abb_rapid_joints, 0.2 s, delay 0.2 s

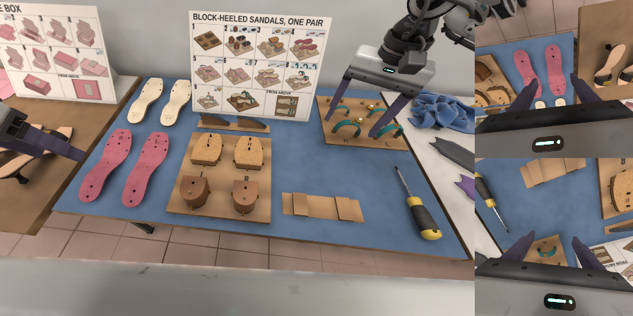R joints 90 48 -79 91 -90 101 -107, 501 -270 128, 0 0 -100, 50 87 0, 98. L joints 128 97 -110 130 90 -93 30, 357 400 148, 27 -1 -96, 6 100 0, 85. Torso joints 354. Head 3 55. Camera 142 4 462, 57 3 -82, 5 -100 0
T_ROB_R: MoveAbsJ [89.6,47.8,-78.9,91.2,-90.1,100.9,-106.9], vmax, fine, tool0;
T_ROB_R: g_MoveTo 97.9;
T_ROB_L: MoveAbsJ [128.0,96.7,-110.4,129.6,90.0,-92.8,29.8], vmax, fine, tool0;
T_ROB_L: g_MoveTo 84.7;
Set_torso [353.8];
Set_head [2.8,54.9];

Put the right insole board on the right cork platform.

T_ROB_L: MoveAbsJ [124.0,96.9,-113.2,129.5,85.9,-87.3,27.8], vmax, fine, tool0;
T_ROB_L: g_MoveTo 73.7;
